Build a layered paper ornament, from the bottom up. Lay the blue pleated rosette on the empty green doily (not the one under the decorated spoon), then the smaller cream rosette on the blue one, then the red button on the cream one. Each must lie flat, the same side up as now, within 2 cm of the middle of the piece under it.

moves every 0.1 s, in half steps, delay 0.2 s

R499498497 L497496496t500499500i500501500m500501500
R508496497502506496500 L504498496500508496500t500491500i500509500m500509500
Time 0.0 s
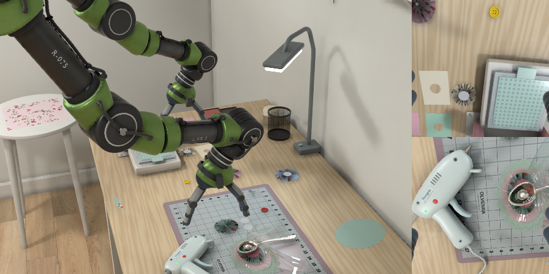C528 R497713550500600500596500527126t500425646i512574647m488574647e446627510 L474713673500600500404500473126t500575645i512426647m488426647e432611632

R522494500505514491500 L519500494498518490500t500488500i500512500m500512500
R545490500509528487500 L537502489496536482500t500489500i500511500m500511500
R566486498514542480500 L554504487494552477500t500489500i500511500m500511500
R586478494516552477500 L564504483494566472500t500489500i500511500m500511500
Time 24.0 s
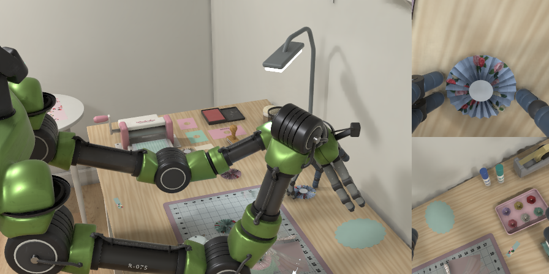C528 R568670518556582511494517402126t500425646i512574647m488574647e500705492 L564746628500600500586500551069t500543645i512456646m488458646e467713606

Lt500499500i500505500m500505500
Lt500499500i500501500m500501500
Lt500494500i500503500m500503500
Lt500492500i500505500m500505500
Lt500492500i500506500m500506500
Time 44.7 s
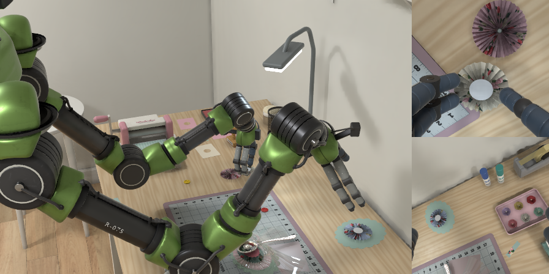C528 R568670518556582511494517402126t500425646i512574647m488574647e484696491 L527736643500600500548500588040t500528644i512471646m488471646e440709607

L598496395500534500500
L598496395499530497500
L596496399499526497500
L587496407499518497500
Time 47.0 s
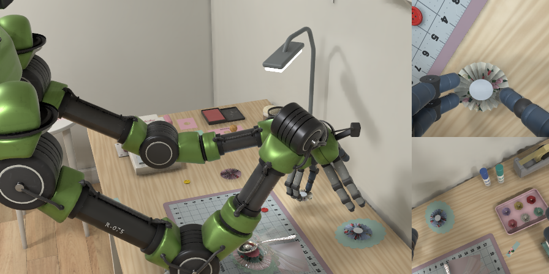C528 R568670518556582511494517402126t500425646i512574647m488574647e484696491 L560736609500600500570500571040t500528644i512471646m488471646e461686594

Re517508502 Le506520501
Re519510503 Le509524500
Re521512502 Le509528500
Re523512503 Le509530500
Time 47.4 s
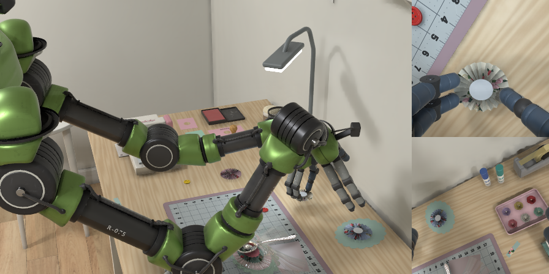C528 R568670518556582511494517402126t500425646i512574647m488574647e486697491 L560736609500600500570500571040t500528644i512471646m488471646e461690594

Re523514503 Le511532501
Re525514504 Le511532501
Re525514504 Le511532501
Re523512503 L497496501e513532500
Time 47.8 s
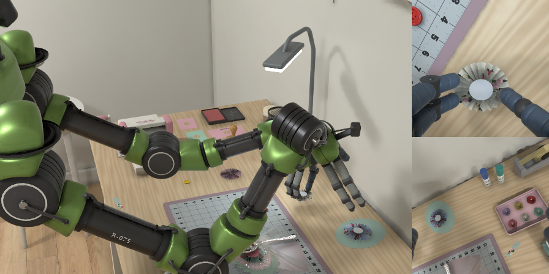C528 R568670518556582511494517402126t500425646i512574647m488574647e490700491 L560736609500600500570500571040t500528644i512471646m488471646e462696594

Re523512503 Le513530500
Re523512503 Le513530500
Re521512502 Le513530500
Re521510502 Le513528500
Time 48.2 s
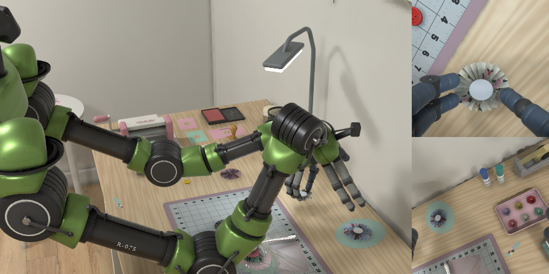C528 R568670518556582511494517402126t500425646i512574647m488574647e494702492 L560736609500600500570500571040t500528644i512471646m488471646e464702594

Re519510503 Le513528500
Re519510503 Le513526500
Re519510503 Le513526500
Re515508501 L497498501e513522500
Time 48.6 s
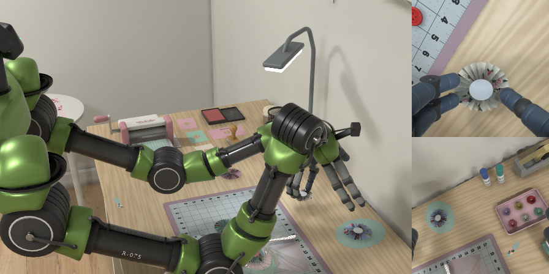C528 R568670518556582511494517402126t500425646i512574647m488574647e497704492 L560736609500600500570500571040t500528644i512471646m488471646e466708594

R497500501e513508502 Le511518501
Re508506502 L497500501e509512500
Re506506501 Le507508499
hold
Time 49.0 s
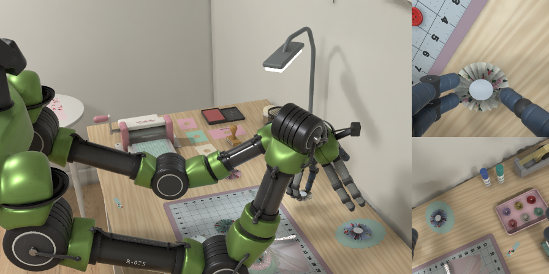C528 R568670518556582511494517402126t500425646i512574647m488574647e499705492 L560735609500600500570500571040t500528644i512471646m488471646e467712595

hold
hold
hold
L504500493
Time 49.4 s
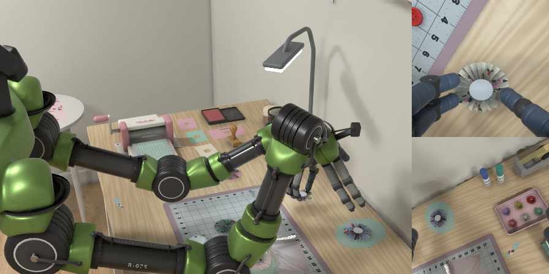C528 R568670518556582511494517402126t500425646i512574647m488574647e500705492 L560736609500600500570500571040t500528644i512471646m488471646e467713595

L513500484501504498500
L526498471503510495500
L536498460503518490500
L542500452503528486500
L548500446505536482500
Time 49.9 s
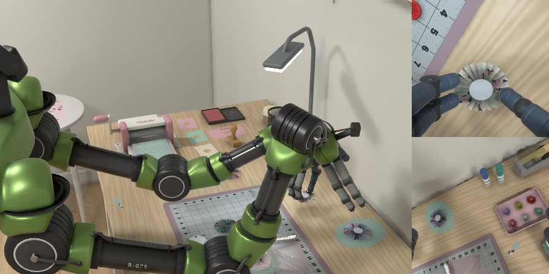C528 R568670518556582511494517402126t500425646i512574647m488574647e500705492 L564736606502600501573498568040t500528644i512471646m488471646e468710593

L551500443504540479500
L551500443505540478500
L551500443505540478500
L551502443505542478500
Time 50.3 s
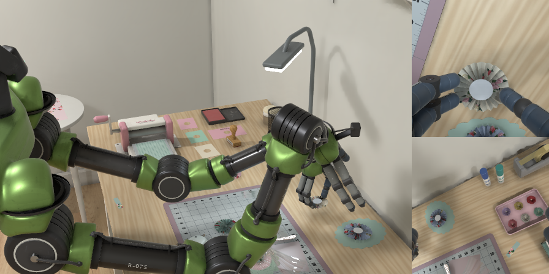C528 R568670518556582511494517402126t500425646i512574647m488574647e500705492 L571736598511599501583490554040t500528644i512471646m488471646e468710589

L552500441505542478500
L553500444505540478500
L551500443503534481500
L550500445503526486500
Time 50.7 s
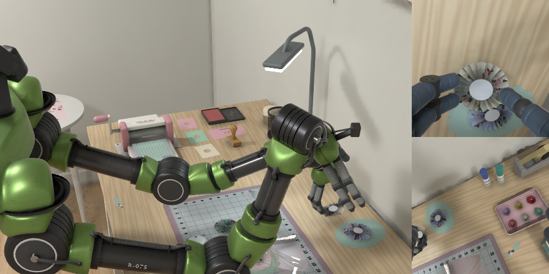C528 R568670518556582511494517402126t500425646i512574647m488574647e500705492 L580736588522598501592479533040t500528644i512471646m488471646e468709587

L544498453500516491500
L535498462
L521498477
hold
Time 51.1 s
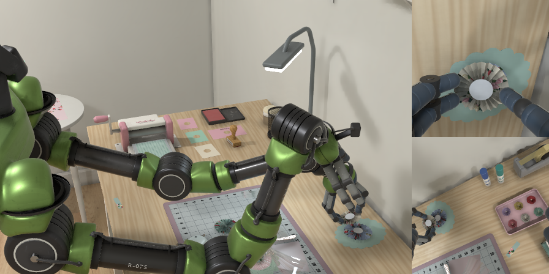C528 R568670518556582511494517402126t500425646i512574647m488574647e500705492 L589737580529596498594472520040t500528644i512471646m488471646e471700584

hold
hold
hold
hold
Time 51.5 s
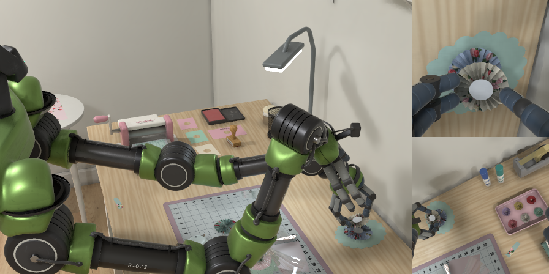C528 R568670518556582511494517402126t500425646i512574647m488574647e500705492 L591737577529596498594472520040t500528644i512471646m488471646e472696583

hold
hold
L493498501
hold
L493498501
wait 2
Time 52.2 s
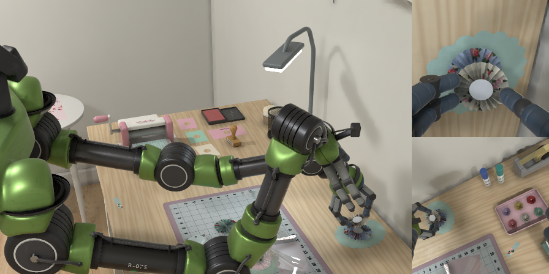C528 R568670518556582511494517402126t500425646i512574647m488574647e500705492 L591737577529596498594472520040t500528644i512471646m488471646e472697583

hold
L495510502
L495522502
L495528502
L495524502
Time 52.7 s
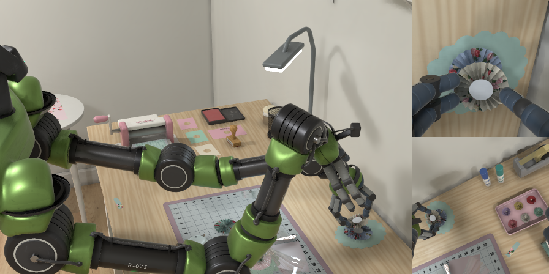C528 R568670518556582511494517402126t500425646i512574647m488574647e500705492 L591738577529596498594472520040t500528644i512471646m488471646e472698583

L495516502t500494499i500505499m500506499
Lt500501500i500499500m500499500
Lt500507501i500495500m500495500
Lt500508501i500494500m500494500
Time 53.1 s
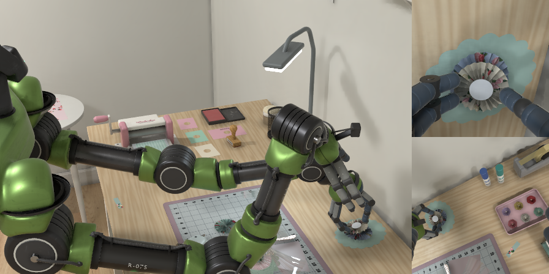C528 R568670518556582511494517402126t500425646i512574647m488574647e500705492 L591742577529596498594472520040t500528644i512471646m488471646e471699583

Lt500506501
hold
hold
hold
hold
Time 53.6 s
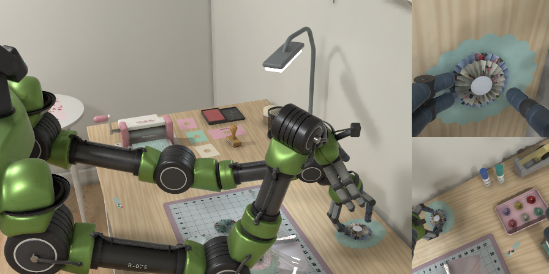C528 R568670518556582511494517402126t500425646i512574647m488574647e500705492 L591742577529596498594472520053t500536646i512465646m488466646e471699583

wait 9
Rt500508500i500492500m500492500 L493484501
R496500504t500512500i500488500m500488500 L490470506
R493510519t500511500i500489500m500489500 L480460526
R489524539499498502500t500510499i500490499m500490499 L468460551500498500500
R484542566496494504500t500511500i500489500m500489500 L455470585499490506500
R480558588494488508500t500511500i500489500m500489500 L448482611497482510500
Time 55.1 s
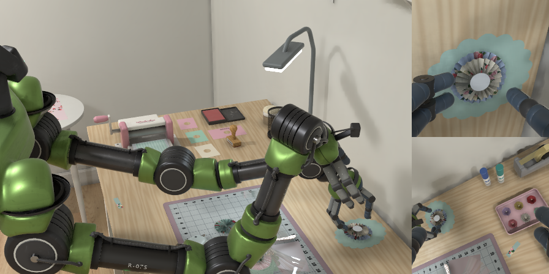C528 R568671519556582511494517402106t500437646i512561647m488561647e499706494 L590738579530596498594471520053t500536646i512465646m488466646e470703585

R476568605492480512500t500512500i500488500m500488500 L442492628496472516500
R476576613489472517500t500511497i500489496m500489496 L440498636495464520500
R476576618486468518500t500511492i500489491m500489491 L439500637495460522500
R475578620486466520500t500513485i500487485m500487485 L440498640495458522500
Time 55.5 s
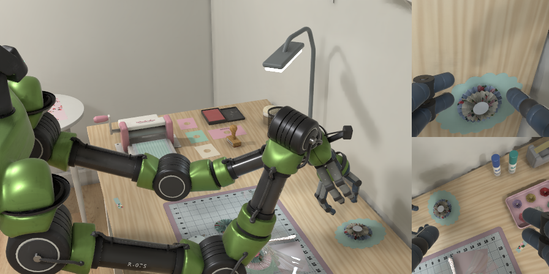C528 R565680533551585512500514401078t500452646i512547647m488547647e496711503 L582735596525597499593477530053t500536646i512465646m488466646e468710593

R473580619485466521500t500512487i500488488m500488488 L440498640497456523500
R472580618485466521500t500511492i500489493m500489493 L440498640495456522500
R470580617485464521500t500510497i500490498m500490498 L440500640495458522500
R465580617487464521500t500503498i500498499m500498499 L438500639496462521500
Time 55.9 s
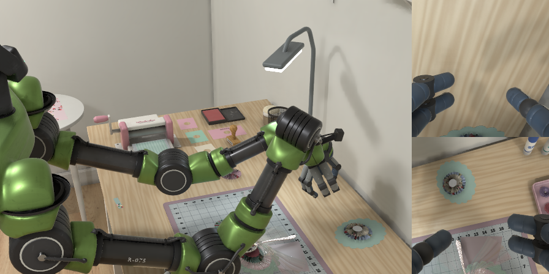C528 R562693552539591513518506402045t500468631i512530632m488530632e493712513 L573735619512599501585489551053t500536646i512465646m488466646e468708602

R460580614487464521500t500508497i500495498m500495498 L443500630498472517500
R457580612486466522500t500502499i500498499m500498499 L447500619499482511500
R451582610485466521500t500507497i500494498m500494498 L455500598
R446582607485466521500t500500502i500499501m500499501 L463500578
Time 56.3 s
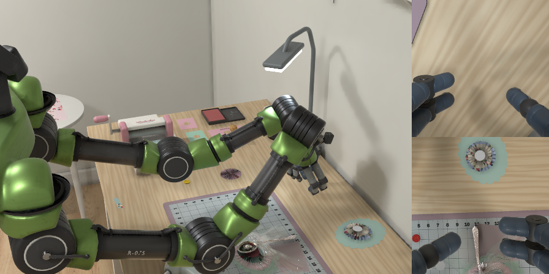C528 R556707571525596512536502407030t500476628i512524630m488524630e490711523 L563736641502600500574499567053t500536646i512465646m488466646e468705612

R438582601486466520500t500503500i500498500m500498500 L476498548
R431580597487466521500t500498502i500501501m500501501
R426582593487468521500t500499501
R424584587488470519500
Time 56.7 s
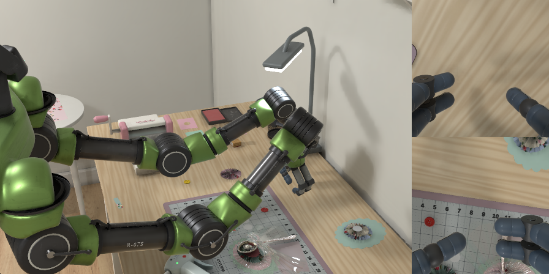C528 R547720588512599507553499415025t500479628i512521630m488521630e486709532 L558736653500600500573500569053t500536646i512465646m488466646e466707617

R433590576491476513500
R442592562494484508500
R461584541
R476570521499496502500
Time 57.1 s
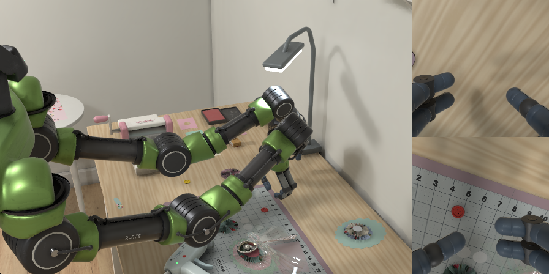C528 R536734602501600501566500425026t500478629i512521630m488521630e481708540 L558736653500600500573500569053t500536646i512465646m488466646e466707617

R490544506
R495522502
hold
hold
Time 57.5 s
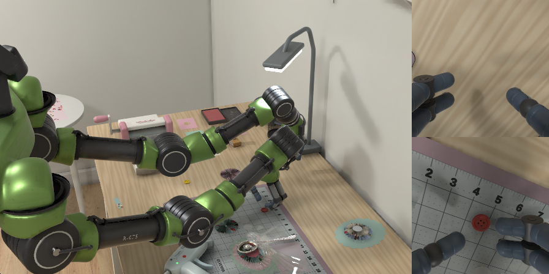C528 R532745606500600500568500426027t500478629i512521630m488521630e479711541 L558736653500600500573500569053t500536646i512465646m488466646e466707617

hold
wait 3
R498498495 L500498496
hold
hold
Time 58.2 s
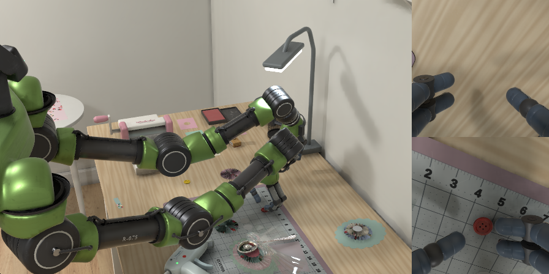C528 R532746606500600500568500426027t500478629i512521630m488521630e478711541 L558736653500600500573500569053t500536646i512465646m488466646e466707617

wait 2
R499498497 L497498496
R501502498
R504506497
R502510496
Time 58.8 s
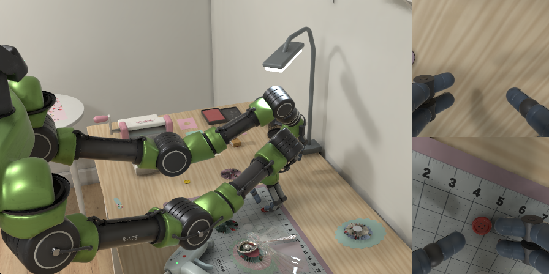C528 R533746606500600500568500426027t500478629i512521630m488521630e479711541 L558736653500600500573500569053t500536646i512465646m488466646e466706617

R500512496
R499514497
R499514497
R498514499
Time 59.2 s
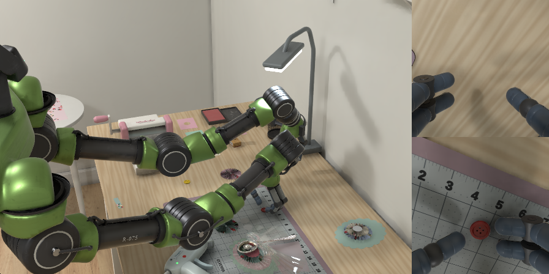C528 R533748606500600500568500426027t500478629i512521630m488521630e479712540 L558736653500600500573500569053t500536646i512465646m488466646e466707617

R496512498
R496512498
R497498496
Rt500499501
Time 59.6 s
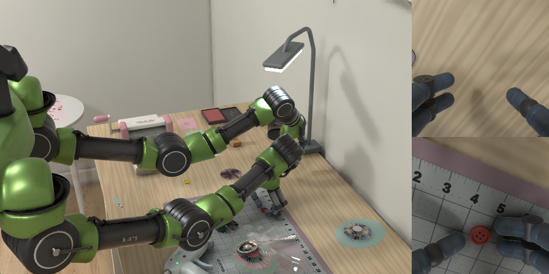C528 R533750606500600500568500426026t500478629i512521630m488521630e478712540 L558736653500600500573500569053t500536646i512465646m488466646e466706617

hold
hold
Rt500499501
hold
Rt500503500i500496500m500496500
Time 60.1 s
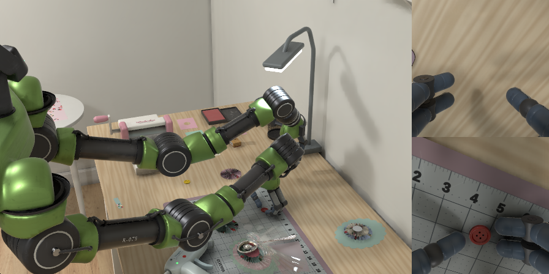C528 R533749606500600500568500426026t500478629i512521630m488521630e478712540 L558736653500600500573500569053t500536646i512465646m488466646e466706617

Rt500505500
Rt500505500i500495500m500495500
Rt500505500i500495500m500495500
Rt500505500i500495500m500495500
Rt500505500i500495500m500495500
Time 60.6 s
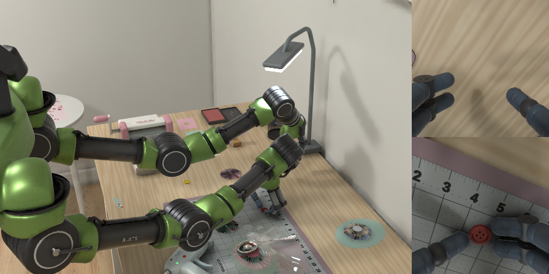C528 R533750606500600500568500426017t500482629i512517630m488517630e478712540 L558736653500600500573500569053t500536646i512465646m488466646e466707617

Rt500505500i500495500m500495500
Rt500500499i500500499m500499500
Rt500502498i500499498m500498498
hold
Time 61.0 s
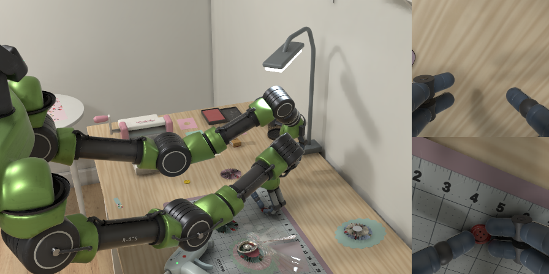C528 R533749606500600500568500426009t500487630i512513631m488514631e478712540 L558736653500600500573500569053t500536646i512465646m488466646e466706617

Rt500503499i500498499m500497498
hold
R498500499
hold
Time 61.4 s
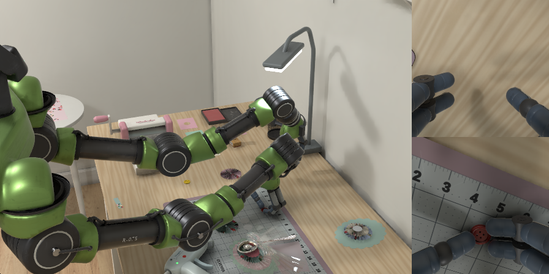C528 R533749606500600500568500426010t500487628i512513630m488514631e478712540 L558736653500600500573500569053t500536646i512465646m488466646e466706617

hold
hold
R499488497
R500474496
R512456490502506501500
